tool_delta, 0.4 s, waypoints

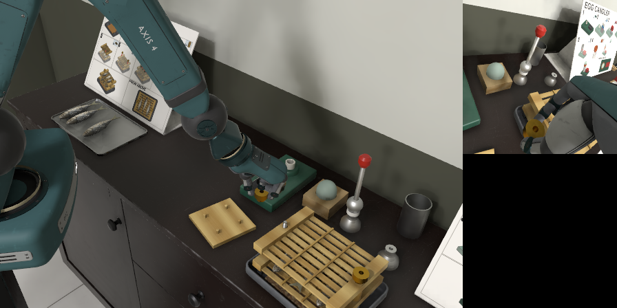R 65 603 683, -4 96 27, 98 9 -19, 13, tips 15 26 124, 15 64 125, 6 45 63. Base. Camera 1597, 0 60 80, 100 -1 0

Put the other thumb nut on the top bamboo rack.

R475541492498501508487t501504499i501496499m500499503 B500500500
